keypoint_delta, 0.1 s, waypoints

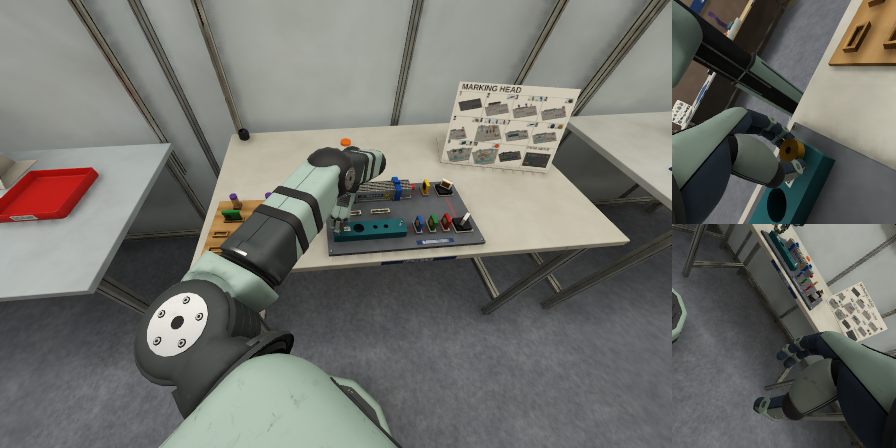R 542 471 -182, 0 100 0, -26 0 97, 51, tips 12 8 104, 20 71 105, 5 71 105, -8 34 56. L 5 589 461, 0 100 -1, 26 1 97, 22, tips 13 -24 104, 19 -59 105, 5 -58 105, -8 -36 47. Base. Head 40 52. Camera 653, 0 78 62, 100 0 0

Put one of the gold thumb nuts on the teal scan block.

R499500501499499504502499495t500499500i500500500m500500500r500500500 L499503501498500486506501514t503479492i499512496m500510496r500500500 B500500500 E498500
